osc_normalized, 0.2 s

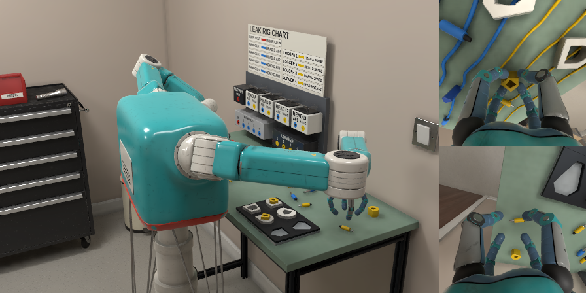R 463 -256 83, 1 0 -100, 40 92 1, 46, tips 0 -30 123, 30 0 123, 0 30 123, -30 0 123. L 272 438 24, 0 0 -100, -2 -100 0, 29, tips 0 20 123, 18 0 123, 0 -23 123, -17 0 124. Base. Camera -304 -1295 752, 32 88 -35, 94 -35 -2

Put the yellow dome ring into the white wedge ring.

[0.156, 0.070, -0.025, -0.004, -0.005, 0.107, 0.27, 0.000, 0.000, 0.000, 0.000, 0.000, 0.000, 0.000, 0.000, 0.000, 0.000, 0.000, 0.000, -0.002, -0.005, 0.052, 0.000, 0.000, 0.000, 0.55, 0.000, 0.000, 0.000, 0.000, 0.000, 0.001, 0.000, 0.007, -0.002, -0.021, 0.000, -0.004, 0.000, 0.000, 0.000]
